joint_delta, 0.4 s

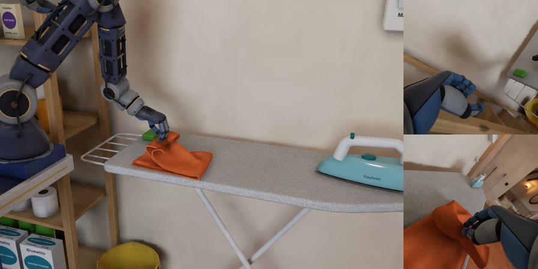R joints 47 36 26 138 64 -56 -7, 534 -397 976, 16 -16 -97, 3 -99 17, 0, tips 14 38 102, 18 50 106, 2 45 104, -11 42 103. L joints -48 -18 -6 126 138 -37 -123, 519 -54 1295, 17 -3 -99, -97 18 -17, 30, tips 13 -18 104, 18 -60 105, 3 -61 105, -11 -61 103. Torso joints 630. Camera -602 -962 1465, 88 32 -36, 35 -94 0

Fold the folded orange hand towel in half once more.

R559438473393646625229500t505532477i499473486m502490494r500499500 L500500499499501500499499t500500500i500500500m500500500r500500500
